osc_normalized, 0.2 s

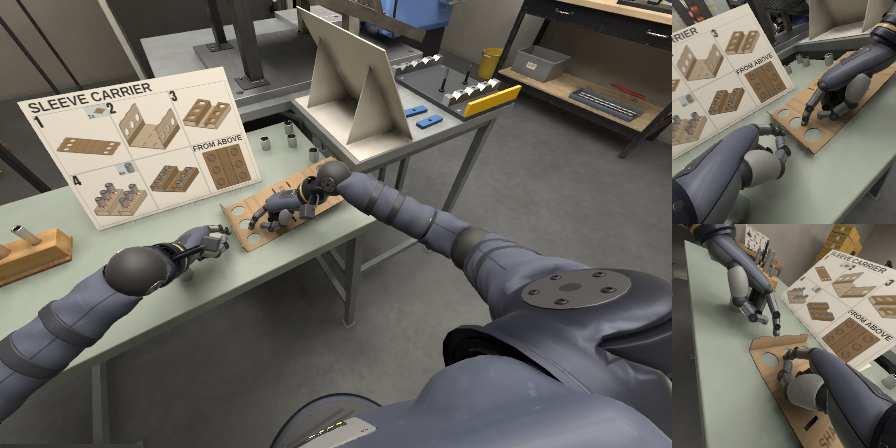R 554 -107 -4, -2 25 -97, 71 68 17, 0, tips 33 78 95, 30 111 121, 6 41 64, -10 37 59, -22 37 54. L 528 28 16, 2 -30 -96, -97 22 -9, 0, tips 33 -78 95, 29 -110 121, 5 -40 64, -10 -38 59, -22 -37 55. Base. Camera 117 -37 533, 56 -30 -77, -48 -88 0

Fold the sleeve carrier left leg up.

[-0.003, 0.000, -0.055, 0.003, 0.003, 0.001, 1.00, 0.000, 0.000, 0.000, 0.000, 0.000, 0.000, 0.000, 0.000, 0.000, 0.000, 0.000, 0.000, 0.000, 0.000, 0.000, -0.001, -0.005, -0.018, 0.000, 0.000, 0.000, 1.00, 0.000, 0.000, 0.000, 0.000, 0.000, 0.000, 0.000, 0.000, 0.000, 0.000, 0.000, 0.000, 0.000, 0.000, 0.000, 0.000, 0.000, 0.000]
